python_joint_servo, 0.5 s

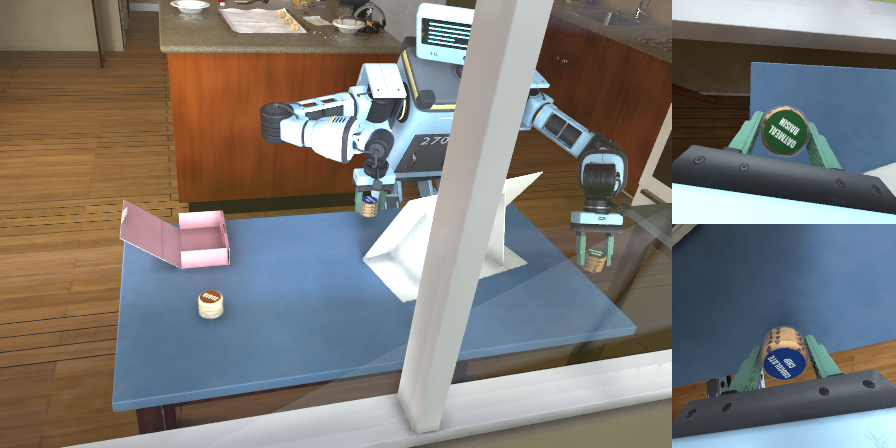R joints 95 81 -65 140 91 -95 60, 318 -329 55, -11 0 -99, -2 -100 0, 58. L joints 111 21 -68 70 57 -79 34, 723 130 104, 47 -9 -88, -19 -98 0, 57. Torso joints 329. Base. Camera 1657 -849 882, -81 26 -53, 25 96 8
right.servo_j([1.651, 1.410, -1.134, 2.449, 1.583, -1.655, 1.050])
right.gripper.move(0.058)
left.servo_j([1.933, 0.363, -1.188, 1.229, 1.003, -1.381, 0.598])
left.gripper.move(0.057)
torso.move(0.329)
base.move(0.000, 0.000, 0.000)

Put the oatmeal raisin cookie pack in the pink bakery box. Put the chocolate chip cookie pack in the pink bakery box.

right.servo_j([1.709, 1.416, -1.074, 2.443, 1.679, -1.723, 1.046])
right.gripper.move(0.056)
left.servo_j([1.903, 0.573, -1.141, 1.644, 1.042, -1.529, 0.758])
left.gripper.move(0.055)
